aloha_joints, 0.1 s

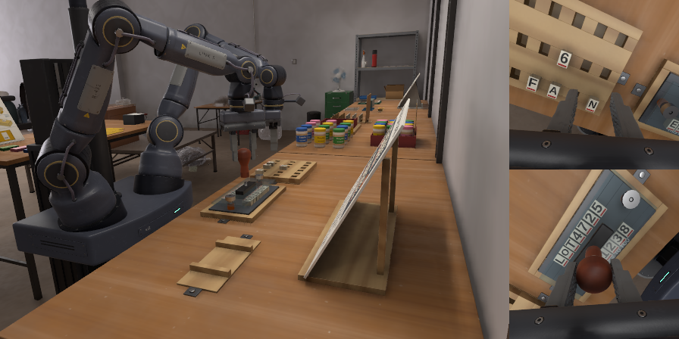R joints -37 39 10 86 -21 72 -75, 399 74 134, -1 0 -100, -76 -65 1, 38. L joints 41 13 39 105 -31 67 -154, 403 316 112, 0 0 -100, 29 -96 0, 38. Torso joints 414. Base. Camera 799 -828 361, -37 89 -26, 93 37 -4
[0.716, 0.229, 0.674, 1.825, -0.536, 1.173, -2.685, 0.35, -0.649, 0.681, 0.171, 1.496, -0.364, 1.258, -1.315, 0.35, 0.414, 0.000, 0.000, 0.000]

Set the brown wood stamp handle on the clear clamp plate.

[0.717, 0.229, 0.674, 1.825, -0.536, 1.173, -2.686, 0.35, -0.650, 0.700, 0.176, 1.499, -0.378, 1.236, -1.333, 0.25, 0.414, 0.000, 0.000, 0.000]
